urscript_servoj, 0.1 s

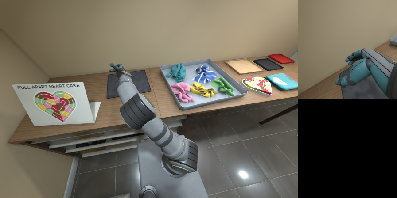R joints -61 40 -47 89 -24 -11 134, 652 287 262, 54 78 -32, 80 -59 -8, 53, tips 13 6 105, 18 72 106, 3 72 105. Torso joints 567. Base. Head -10 52. Camera 14 147 682, 61 -11 -79, -17 -98 0
servoj([-1.0586, 0.6941, -0.8272, 1.5519, -0.4177, -0.1960, 2.3384])
rq_move(88)
set_thumb([0.013, 0.006, 0.105])
set_index([0.018, 0.072, 0.106])
set_middle([0.003, 0.072, 0.105])
set_torso([0.567])
set_base([0.000, 0.000, 0.0000])
set_head([-0.1754, 0.9066])

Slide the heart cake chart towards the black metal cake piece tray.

servoj([-0.9241, 0.6283, -0.6364, 1.4934, -0.1405, 0.1379, 1.9317])
rq_move(89)
set_thumb([0.013, 0.007, 0.105])
set_index([0.018, 0.072, 0.105])
set_base([0.000, 0.000, 0.0001])
